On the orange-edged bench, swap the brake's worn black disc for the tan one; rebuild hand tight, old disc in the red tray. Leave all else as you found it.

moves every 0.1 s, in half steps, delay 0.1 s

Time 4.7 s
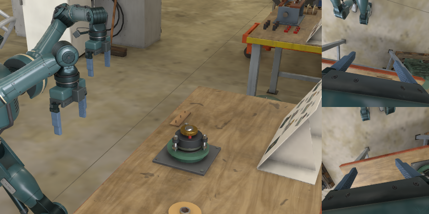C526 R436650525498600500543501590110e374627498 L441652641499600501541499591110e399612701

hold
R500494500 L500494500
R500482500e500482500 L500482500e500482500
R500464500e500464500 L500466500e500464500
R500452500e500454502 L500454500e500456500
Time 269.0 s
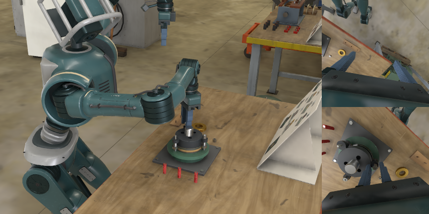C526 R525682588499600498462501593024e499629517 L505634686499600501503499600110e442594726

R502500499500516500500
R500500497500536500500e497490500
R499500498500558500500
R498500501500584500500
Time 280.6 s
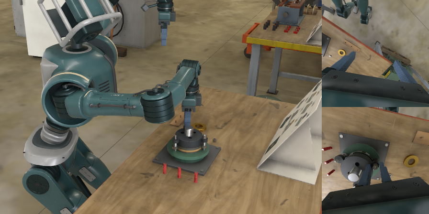C526 R525683588498600498482501598024e499628517 L505634686499600501503499600110e442594726

R500500500500476500500
hold
hold
R498500501500508500476
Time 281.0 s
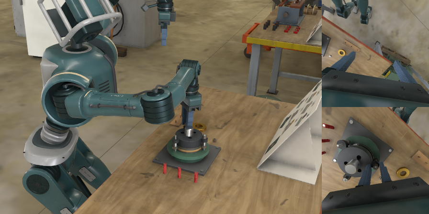C526 R525683588499600498462501592024e499628517 L505634686499600501503499600110e442594726

R496498501500518500500
R497498500500538500500
R500500500500560500500
R500500500500586500500
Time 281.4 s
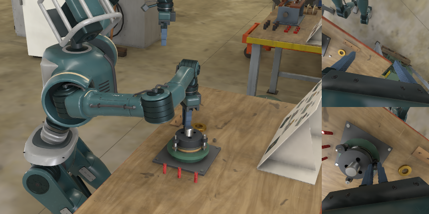C526 R525683588499600498477501597013e499628517 L505634686499600501503499600110e442594726

R500500500500606500500e497488500
R500502500500614500500
R500502500500618500500
R502502499500618500500e497482503
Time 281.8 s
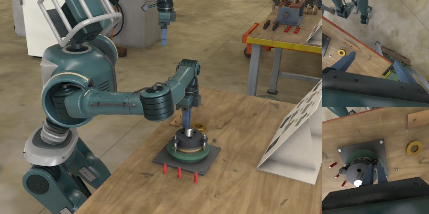C526 R525683588498600500559501581012e499626517 L505634686499600501503499600110e442594726

R502502499500618500500
R502500499500618500500
R502500499500618500500
R500500500500618500500e496484501
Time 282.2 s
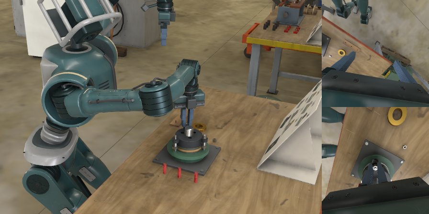C526 R525683588498600502599501516012e498623518 L505634686499600501503499600110e442594726

R500500500500618500500
R499500498500618500500
R499500498500618500500e494478502
R499500498500618500500
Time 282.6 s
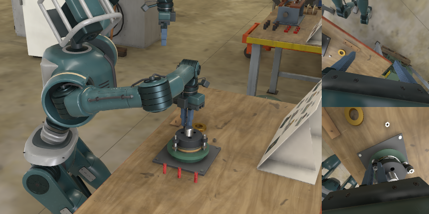C526 R526683587501600503566501425012e497618518 L505634686499600501503499600110e442594726

R499500498500618500500
R499500498498616501500
R499498498498616501500e494476508
R500498500500618500500
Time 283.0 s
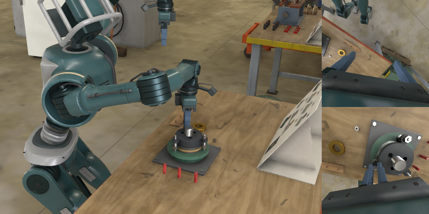C526 R525683587502600501483501402012e496614520 L505634686499600501503499600110e442594726

R500498500500618500500
R500498500500618500500
R500498500500618500500e491470514
R500498500500618500500
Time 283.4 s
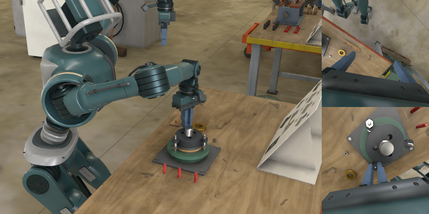C526 R525683587502600499418501443012e495610521 L505634686499600501503499600110e442594726

R500498500500610500500
R501498502500568500500
R501498502500524500500
hold
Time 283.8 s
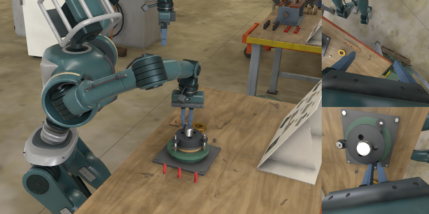C526 R525683587501600498401501513012e493605523 L505634686499600501503499600110e442594726

hold
R501498502500492500515
R501498502500482500512
R500500500500464500500
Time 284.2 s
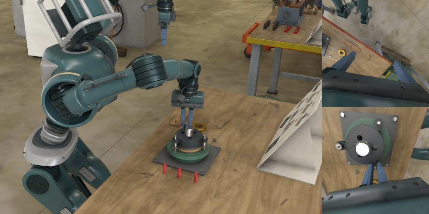C526 R525682588501600498401501511021e493605523 L505634686499600501503499600110e442594726

R499502498500442500500
R499502498500414500500
R500500500500394500500
R500500500500384500500
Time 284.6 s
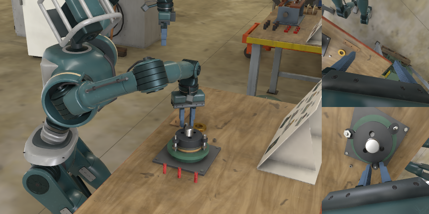C526 R525683587502600499405501469024e494608522 L505634686499600501503499600110e442594726

R500500500500382500500e506520492
R500500500500382500500
R500500500500382500500
R500502500500382500500
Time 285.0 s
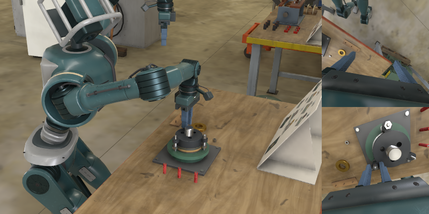C526 R525682587502600501474501403024e496615519 L505634686499600501503499600110e442594726

R499502498500382500500
R499500498500382500500e503514495
R500500500500384500500
R500500500500384500500
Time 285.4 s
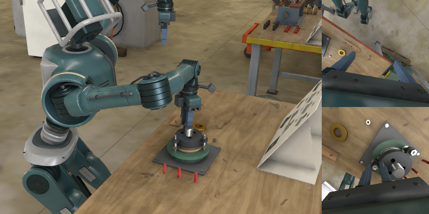C526 R525683587501600502560501420024e497619518 L505634686499600501503499600110e442594726

R500502500500382500500
R500502500500382500500e503514497
R500500500500382500500
R498500501500382500500
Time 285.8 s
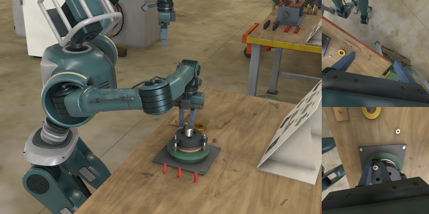C526 R525683587499600502599501485024e498622518 L505634686499600501503499600110e442594726

R498500501500382500500
R500500500500382500500e502510499
R500500500500382500500
R500500500500382500500
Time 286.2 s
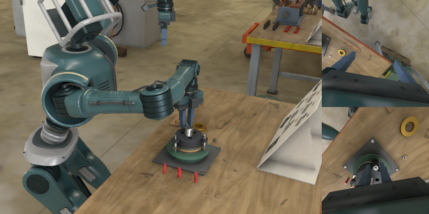C526 R525683588498600501573501568024e498625517 L505634686499600501503499600110e442594726

R500500500500382500500
R500500500498382501500
R500498500498392501500e503506503
R501500502500432500500
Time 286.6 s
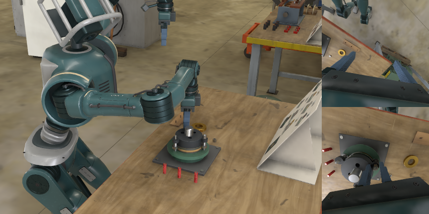C526 R525683588498600498492501600024e499628517 L505634686499600501503499600110e442594726

hold
R500500500500496500500
hold
hold
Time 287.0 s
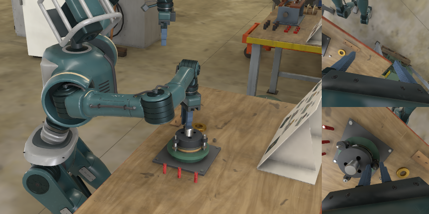C526 R525683588499600498463501593024e499629517 L505634686499600501503499600110e442594726

R500500500500504500476
R501500502500510500500
R501498502500520500500
R500498500500534500500
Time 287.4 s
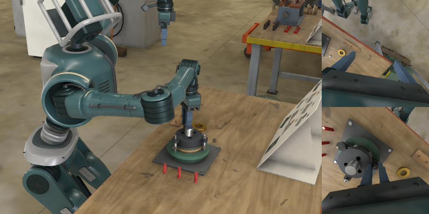C526 R525683588498600498468501595013e499628517 L505634686499600501503499600110e442594726

R500498500500566500500
R500500500500596500500e497486500
R500500500500610500500
R500498500500614500500
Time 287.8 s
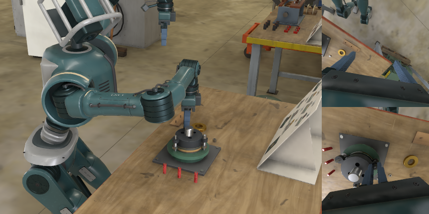C526 R525683588498600499524501597012e499626517 L505634686499600501503499600110e442594726

R500500500500614500500
R501500502500614500500e497484503
R501500502500614500500
R501500502500614500500
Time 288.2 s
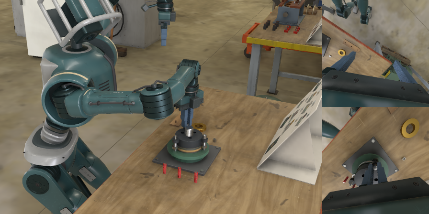C526 R525683588498600501589502545012e498624518 L505634686499600501503499600110e442594726

R501500502500612500500
R501500502499612498500e497480505
R501500502499614498500
R501500502500614500500
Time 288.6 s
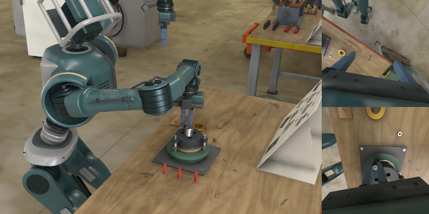C526 R526683588499600502592501461012e498620518 L505634686499600501503499600110e442594726

R501500502500614500500
R501500502500614500500e495478507
R501500502500614500500
R501500502499614498500
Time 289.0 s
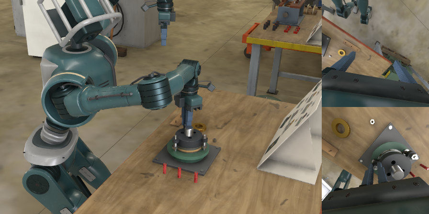C526 R525683587501600502530502405012e497616519 L505634686499600501503499600110e442594726

R501500502499614498500
R500500503500606500500
R498500501500566500500
R498500501500524500500
